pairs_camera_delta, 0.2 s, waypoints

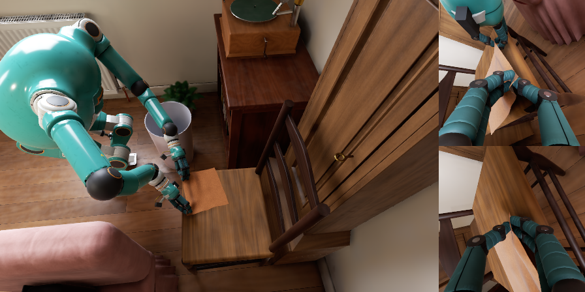R -135 275 1043, 62 73 29, -59 18 79, 0, tips 0 -8 147, 12 4 147, -12 7 149. L -164 146 1130, 31 95 -8, -53 24 81, 0, tips 0 7 146, 12 -3 146, -12 -4 148. Camera 1502, 0 -55 -84

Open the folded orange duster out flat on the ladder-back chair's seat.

R: position x=+1 y=+1 z=+0 rotation rx=+0.5 ry=-0.7 rz=+0.1 thumb thumb_x=+0 thumb_y=+28 thumb_z=-16 index index_x=+0 index_y=-20 index_z=-11 middle middle_x=+0 middle_y=-24 middle_z=-13 | L: position x=-9 y=+3 z=-1 rotation rx=+0.0 ry=+0.4 rz=+0.7 grip=+1 thumb thumb_x=+0 thumb_y=-26 thumb_z=-15 index index_x=+0 index_y=+18 index_z=-10 middle middle_x=+0 middle_y=+23 middle_z=-13
